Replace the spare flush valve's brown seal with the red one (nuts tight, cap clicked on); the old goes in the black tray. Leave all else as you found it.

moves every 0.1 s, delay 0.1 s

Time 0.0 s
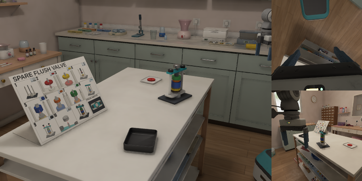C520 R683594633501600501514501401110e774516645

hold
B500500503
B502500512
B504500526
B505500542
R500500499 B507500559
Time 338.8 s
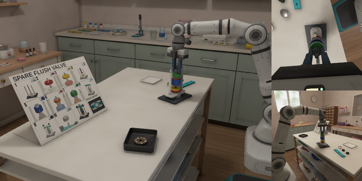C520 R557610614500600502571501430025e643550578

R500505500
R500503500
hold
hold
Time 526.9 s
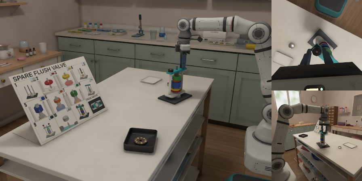C520 R567605624502600501506501400035e649549580

R500500500500500500494
R500500500500500500494
hold
R500500500500500500494
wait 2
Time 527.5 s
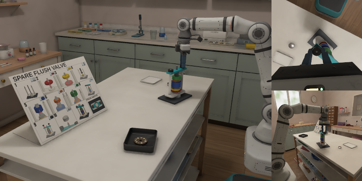C520 R567605624502600501506501400029e648549580

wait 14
R500500500500509500500
R500500500500525500500
R500500500500537500500
R500500500500541500500
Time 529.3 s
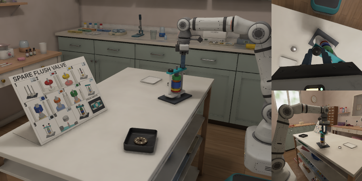C520 R567605624502600500483501401029e648549580

R500500500500541500500
R500500500500541500500
R500500500500541500500
R500500500500541500500
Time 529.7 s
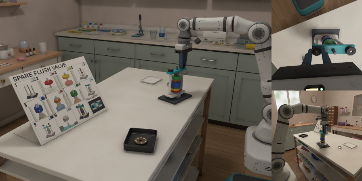C520 R567605624502600499431501428029e649549580

R500500500500542500500
R500500500500542500500
R500500500500541500500
R500500500500541500500
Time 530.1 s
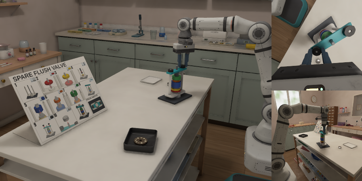C520 R567605624501600498402501480029e649549580

R500500500500541500500
R500500500500541500500
R500500500500541500500
R500500500500541500500
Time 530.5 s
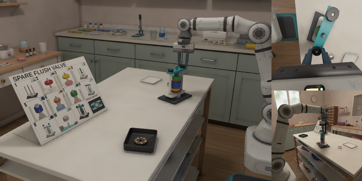C520 R567605624500600498408501539029e649549580

R500500500500541500500
R500500500500541500500
R500500500500542500500
R500500500500542500500
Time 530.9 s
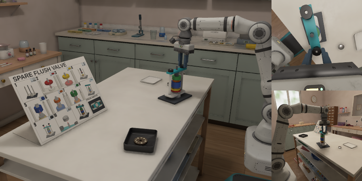C520 R567605624499600498445501584029e649549579

R500500500500541500500
R500500500500532500500
R500500500500516500500
R500500500500505500500
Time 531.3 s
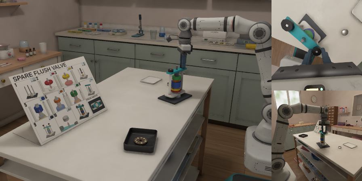C520 R567605624498600499493501600029e649549579

hold
hold
R500500500500500500516
hold
hold
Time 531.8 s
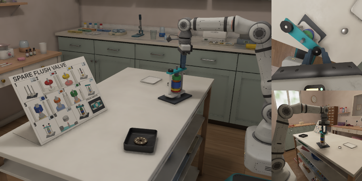C520 R567605624498600499494501600028e649549579

hold
hold
hold
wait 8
R500500500500493500500
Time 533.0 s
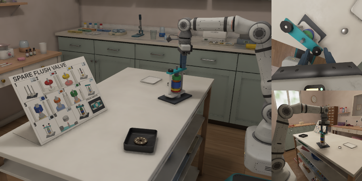C520 R567605624498600499494501600044e649549579

R500500500500481500500
R500500500500471500500
R500499500500468500500
R500499500500468500500
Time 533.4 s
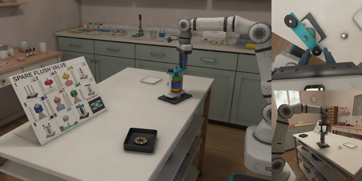C520 R567605624499600499471501596044e649549579

R501500500500468500500
R501500500500468500500
R500500500500468500500
R500500500500468500500
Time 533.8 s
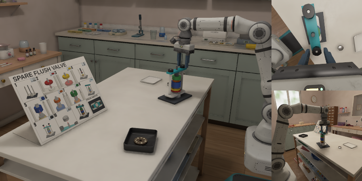C520 R567605624499600498431501572044e649549579

R500500500500468500500
R500499499500468500500
R500500499500468500500
R500500500500469500500
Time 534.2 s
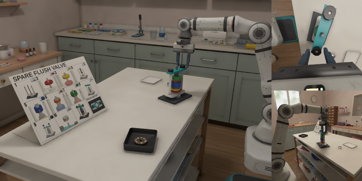C520 R567605624500600498406501533044e649549579

R500500501500469500500
R500500500500468500500
R500500500500468499500
R500499500500468499500
